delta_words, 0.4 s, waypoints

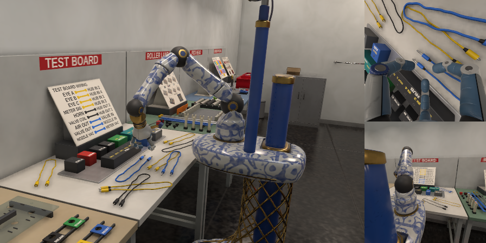R -146 508 1470, 17 85 50, -26 52 -81, 38, tips 0 -31 136, 21 12 132, -21 12 132. Base. Camera 597, 1 25 97, 100 -5 0

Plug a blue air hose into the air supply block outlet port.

R left 10 down 10 near 9 tipaway 1 close 2t500506497i501501501m499500501
